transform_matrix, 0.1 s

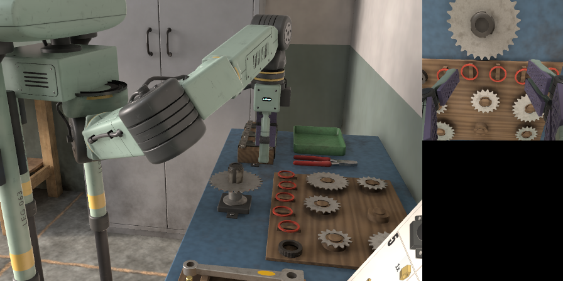R 560 120 130, -1 0 -100, -18 98 0, 87. Base. Camera 733 -738 459, -31 89 -34, 95 32 0
matrix: -0.984 -0.175 -0.009 0.560 -0.175 0.984 0.003 0.120 0.008 0.004 -1.000 0.130; gripper: 0.087
base: 0.000 0.000 0.000

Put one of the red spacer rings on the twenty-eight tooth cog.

matrix: -0.986 -0.167 0.002 0.591 -0.167 0.986 -0.003 0.134 -0.002 -0.003 -1.000 0.119; gripper: 0.049
